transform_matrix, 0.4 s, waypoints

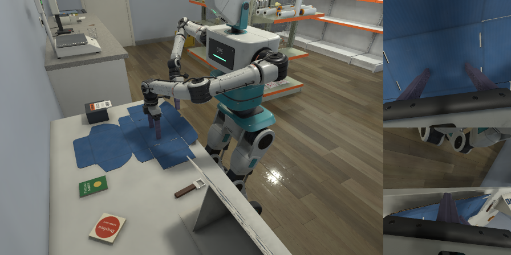R 273 -219 823, 21 56 -80, -12 83 55, 0. L 461 -102 795, 1 0 -100, 3 100 0, 100. Base. Camera 748 871 1522, -38 -72 -58, -88 47 -1
right matrix: -0.969 -0.120 0.214 0.273 0.022 0.826 0.563 -0.219 -0.244 0.550 -0.798 0.823; gripper: 0.000
left matrix: -1.000 0.027 0.008 0.461 0.027 1.000 -0.001 -0.102 -0.008 0.000 -1.000 0.795; gripper: 0.100
base: 0.000 0.000 0.000

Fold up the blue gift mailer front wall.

right matrix: -0.967 -0.120 0.223 0.294 0.028 0.824 0.565 -0.219 -0.251 0.553 -0.794 0.835
left matrix: -0.999 0.033 -0.003 0.458 0.033 0.999 0.003 -0.102 0.003 0.003 -1.000 0.787
base: 0.000 0.000 0.001
